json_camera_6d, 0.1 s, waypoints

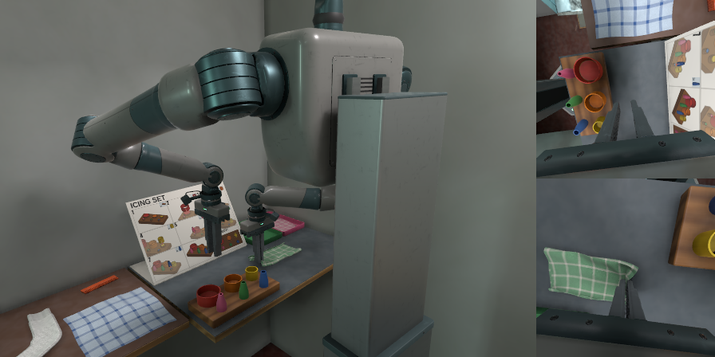R -34 306 1340, 4 96 29, -74 22 -64, 4. L -178 238 1164, 2 97 26, -71 -17 68, 26. Base. Camera 658, -2 -97 -26
{"right": {"position": [-0.034, 0.306, 1.340], "rotation": [0.675, 0.187, -0.714, -0.737, 0.220, -0.639], "gripper": 0.004}, "left": {"position": [-0.178, 0.238, 1.164], "rotation": [-0.705, 0.198, -0.681, -0.709, -0.171, 0.684], "gripper": 0.026}, "base": [0.000, 0.000, 0.000]}

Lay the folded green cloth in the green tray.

{"right": {"position": [-0.031, 0.307, 1.344], "rotation": [0.674, 0.181, -0.716, -0.738, 0.220, -0.638], "gripper": 0.004}, "left": {"position": [-0.178, 0.238, 1.164], "rotation": [-0.705, 0.197, -0.681, -0.709, -0.171, 0.684], "gripper": 0.026}, "base": [0.001, 0.000, 0.000]}
